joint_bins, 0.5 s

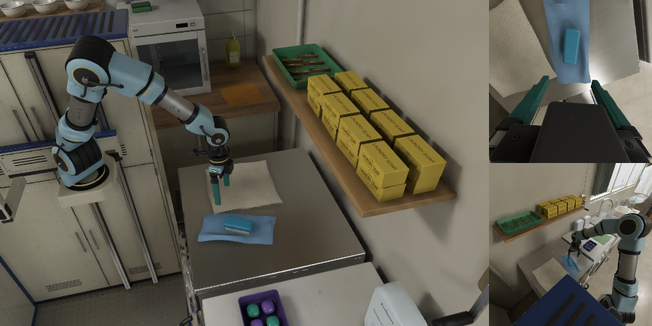R joints 48 27 34 116 -21 43 28, 591 -287 178, 0 1 -100, -48 -87 -1, 78. Torso joints 743. Camera 498 -1153 1023, 15 75 -64, 97 -22 -4

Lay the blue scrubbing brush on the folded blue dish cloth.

done
